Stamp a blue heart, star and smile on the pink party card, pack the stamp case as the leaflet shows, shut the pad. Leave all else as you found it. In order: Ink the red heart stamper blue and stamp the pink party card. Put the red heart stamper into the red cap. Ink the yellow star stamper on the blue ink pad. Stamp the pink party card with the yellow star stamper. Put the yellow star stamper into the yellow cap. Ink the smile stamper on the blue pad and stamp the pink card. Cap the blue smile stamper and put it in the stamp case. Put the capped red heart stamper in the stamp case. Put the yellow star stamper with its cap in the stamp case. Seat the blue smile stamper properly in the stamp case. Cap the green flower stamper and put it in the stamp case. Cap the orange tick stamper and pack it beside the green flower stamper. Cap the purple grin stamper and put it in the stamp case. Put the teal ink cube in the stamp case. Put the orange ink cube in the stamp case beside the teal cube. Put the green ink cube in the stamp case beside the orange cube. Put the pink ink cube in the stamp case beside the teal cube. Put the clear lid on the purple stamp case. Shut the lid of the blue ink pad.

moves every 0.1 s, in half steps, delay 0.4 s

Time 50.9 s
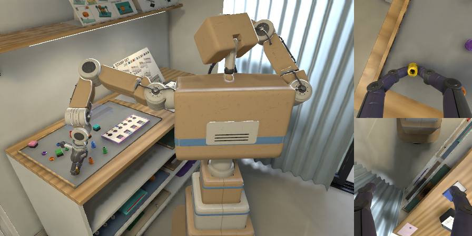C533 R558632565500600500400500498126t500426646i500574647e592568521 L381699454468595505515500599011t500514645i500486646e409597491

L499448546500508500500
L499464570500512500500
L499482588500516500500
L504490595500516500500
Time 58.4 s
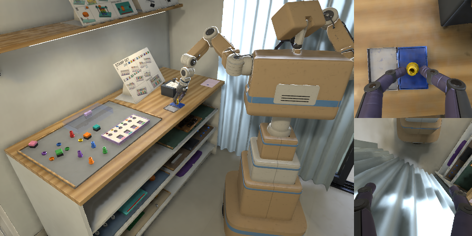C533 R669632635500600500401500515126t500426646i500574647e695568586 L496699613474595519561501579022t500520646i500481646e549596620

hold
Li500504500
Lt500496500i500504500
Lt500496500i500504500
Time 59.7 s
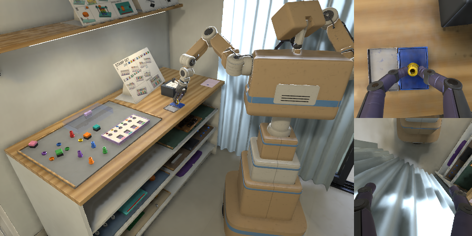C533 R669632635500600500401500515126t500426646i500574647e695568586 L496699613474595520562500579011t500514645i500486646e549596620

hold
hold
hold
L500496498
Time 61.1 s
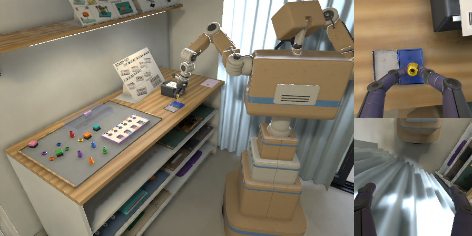C533 R669632635500600500401500515126t500426646i500574647e695568586 L499690617475595521564500577011t500513645i500486646e555588620

L564494583500520500500e560504502
L564494585502520500500
L564492583502520500500
L566492583500520498500
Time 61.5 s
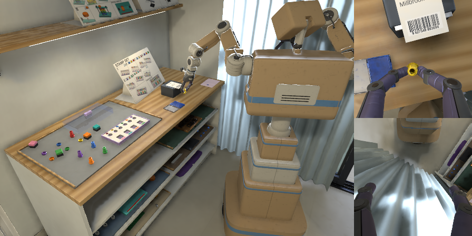C533 R669632635500600500401500515126t500426646i500574647e695568586 L515688638478595524576501565011t500513645i500486646e572588622

L564492583502518498500
L564492583502520500500
L562492581502520500500e516510502
L564492583502520500500e506510503
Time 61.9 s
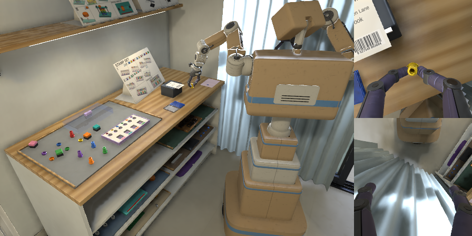C533 R669632635500600500401500515126t500426646i500574647e695568586 L527687654482595527584500555010t500513645i500486646e583589622

L560490581502518500500
L564492583500520500500
L564492583502520500500
L562492581502520498500
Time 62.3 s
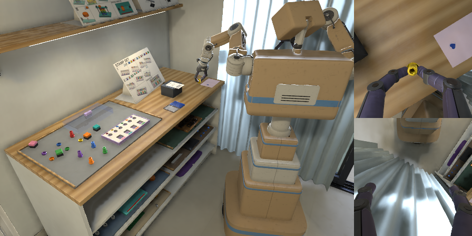C533 R669632635500600500401500515126t500426646i500574647e695568586 L541686673486595529591500542010t500513645i500486646e587591622

L556492576502518498500e468546517
L544494559502514500500e466552517
L532496540502510500500
L516496518
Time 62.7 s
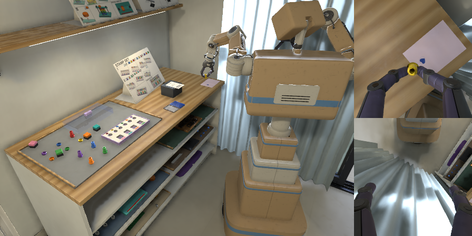C533 R669632635500600500401500515126t500426646i500574647e695568586 L556685694491595531596500527010t500513645i500486646e585597624

hold
hold
hold
L503514494
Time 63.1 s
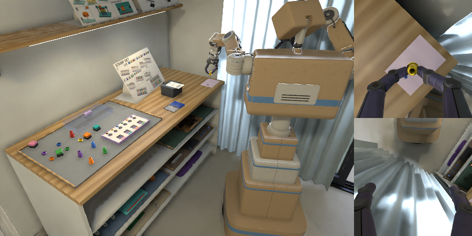C533 R669632635500600500401500515126t500426646i500574647e696567586 L562685702493595531598500521010t500513645i500486646e580604626

L505532492500500502500
L507544491500502504500
L507548491
L505542490500500502500
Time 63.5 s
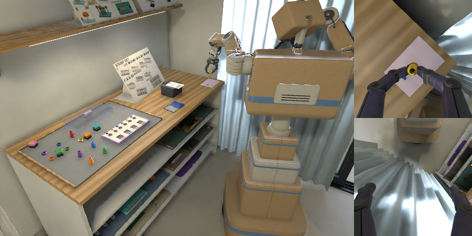C533 R669632635500600500401500515126t500426646i500574647e695567586 L562687702493595532598500521010t500513645i500486646e580605626

L503532494
L500528496
L501526494
L500498496
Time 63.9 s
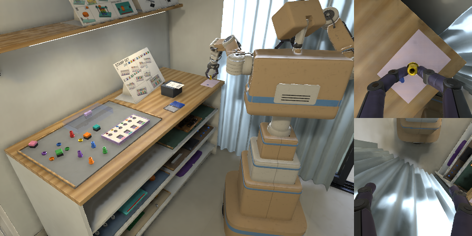C533 R669632635500600500401500515126t500426646i500574647e695567586 L563697701491595531598502520010t500513645i500486646e581611627

L503474494
L502468496
L503468494
L497460492
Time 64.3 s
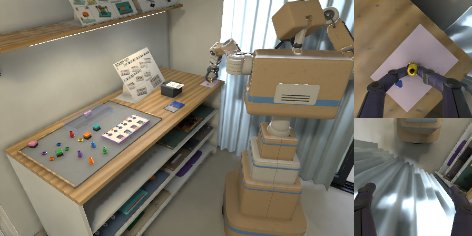C533 R669632635500600500401500515126t500426646i500574647e695567586 L562700701491595531598502521010t500513645i500486646e580615627

L490450485
L465446466500494500500
L441450448500490500500
L424454436500488498500
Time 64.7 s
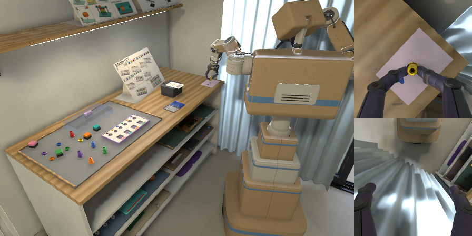C533 R669632635500600500401500515126t500426646i500574647e695567586 L562694701491594532598502521010t500513645i500486646e582610626

L418460433500488498500
L414464433498486500500
L416464433498488500500
L418464433498488500500
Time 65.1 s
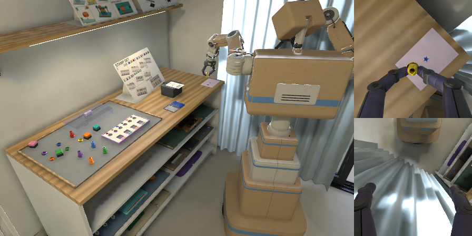C533 R669632635500600500401500515126t500426646i500574647e695567586 L551684692490594532596501526010t500513645i500486646e585600625

L424466436498488500500e460472494
L441472450500490498500
L458480463
L478488480498496502500
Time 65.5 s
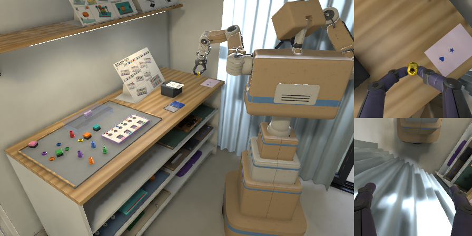C533 R669632635500600500401500515126t500426646i500574647e695567586 L530676676488594531593500536010t500513645i500486646e581593624

hold
hold
hold
hold
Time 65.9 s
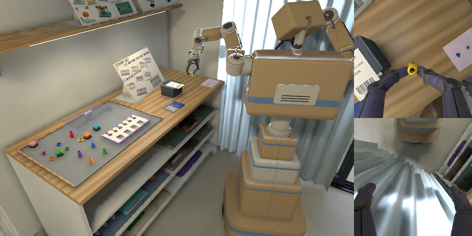C533 R669632635500600500401500515126t500426646i500574647e695568586 L522673670487594530592500540010t500513645i500486646e576589622

B497503500
B490508500
B483515500
B477520500
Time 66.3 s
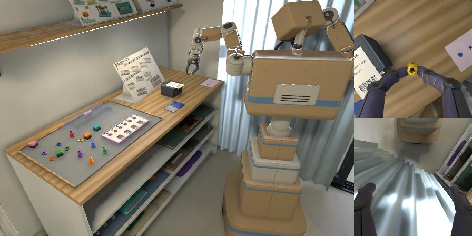C533 R669632635500600500401500515126t500426646i500574647e695568586 L522673670487595530591500540010t500513645i500486646e576590622

B470525500
B465530501
B460534501
B457537500
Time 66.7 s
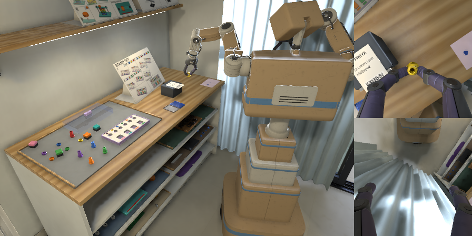C533 R660632628500600500401500515126t500426646i500574647e688567580 L513673663487595530591500541010t500513645i500486646e569589616

B455539500
B455539501
B453540501
B456538501
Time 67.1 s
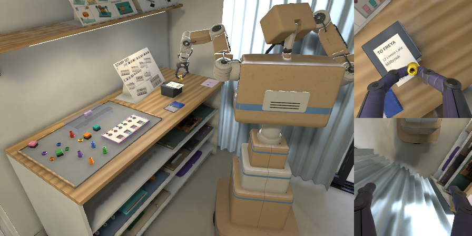C533 R642632612500600500401500515126t500426646i500574647e671568566 L495673647487595530591500541010t500513645i500486646e552590602

B459535501
B461533500
B467529500
B472524500
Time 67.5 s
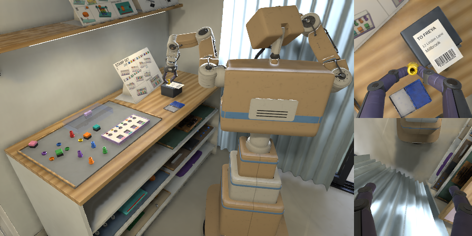C533 R623632596500600500401500514126t500426646i500574647e651568549 L475673630486595530591500541010t500513645i500486646e532590585

B478519500
B485513501
B492506501
hold
